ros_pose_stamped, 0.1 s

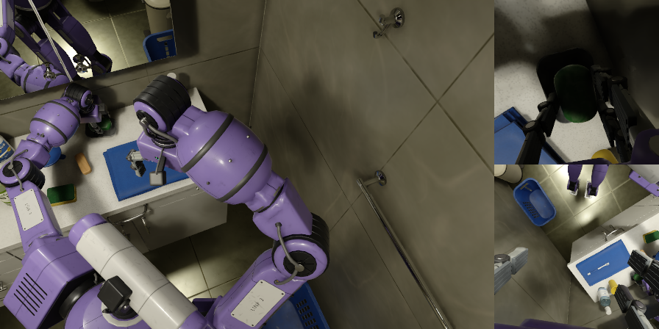R 339 -3 635, 0 0 -100, 0 100 0, 128. L 651 563 60, 18 10 -98, 86 47 21, 52. Camera 42 -230 1368, 46 12 -88, 38 -92 7
right_pose: {position: {x: 0.3386, y: -0.0033, z: 0.6355}, orientation: {x: 0.000, y: 1.000, z: 0.001, w: 0.001}}
right_gripper: {position: 0.1279}
left_pose: {position: {x: 0.6512, y: 0.5628, z: 0.0598}, orientation: {x: 0.508, y: 0.855, z: 0.089, w: 0.055}}
left_gripper: {position: 0.0525}

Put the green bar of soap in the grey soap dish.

right_pose: {position: {x: 0.3384, y: -0.0037, z: 0.6355}, orientation: {x: 0.001, y: 1.000, z: 0.001, w: 0.000}}
right_gripper: {position: 0.1280}
left_pose: {position: {x: 0.6511, y: 0.5617, z: 0.0581}, orientation: {x: 0.507, y: 0.856, z: 0.083, w: 0.050}}
left_gripper: {position: 0.0456}
